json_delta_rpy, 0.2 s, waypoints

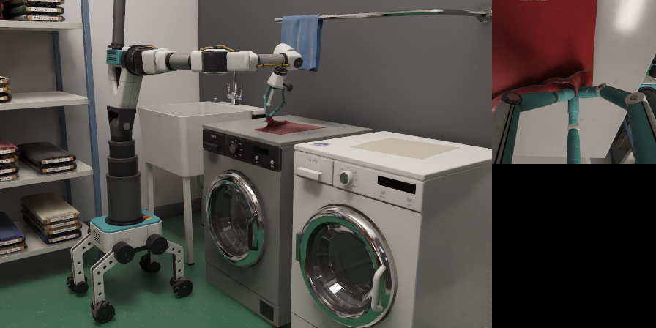R 511 -477 921, -2 33 -94, -89 42 16, 1, tips 0 -6 199, 9 5 199, -4 1 200. Base. Camera -953 -2277 1242, 58 78 -23, 80 -60 0

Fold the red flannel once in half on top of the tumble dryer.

{"arm": {"position": {"x": 1.0, "y": -10.7, "z": -5.5}, "rotation": {"roll": 3.0, "pitch": 0.3, "yaw": -0.5}, "grip": 0.09, "thumb": {"thumb_x": 0.0, "thumb_y": 15.2, "thumb_z": -6.2}, "index": {"index_x": -20.2, "index_y": -11.7, "index_z": -9.3}, "middle": {"middle_x": 22.0, "middle_y": -11.6, "middle_z": -10.8}}}
